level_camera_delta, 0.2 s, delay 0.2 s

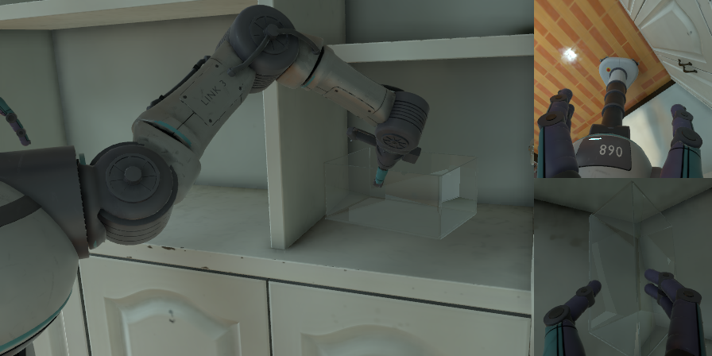R 178 202 878, 1 56 83, 38 -77 52, 38, tips 0 -25 96, 8 24 97, -8 24 97. L -382 102 720, 0 100 0, 94 0 34, 83, tips 0 50 96, 8 -49 97, -8 -49 97. Camera 323, -1 23 97, 100 5 0

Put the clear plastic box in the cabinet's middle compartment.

R504501504500502501501t500500500i500500500m500500500 L500500500
